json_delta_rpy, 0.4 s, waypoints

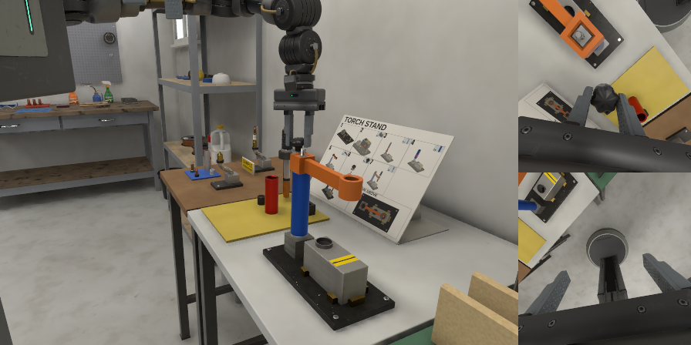R 383 -52 497, 0 0 -100, 0 -100 0, 110. L 556 345 253, 1 -8 -100, -88 46 -5, 36. Camera 533 -470 432, -8 95 -30, 100 9 0

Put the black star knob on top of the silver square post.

{"right": {"position": {"x": 0.1, "y": -0.6, "z": -0.2}, "rotation": {"roll": 0.0, "pitch": 0.0, "yaw": -0.1}}, "left": {"position": {"x": 5.3, "y": -53.2, "z": 44.5}, "rotation": {"roll": -4.5, "pitch": 3.9, "yaw": 35.2}, "grip": 0.00}}
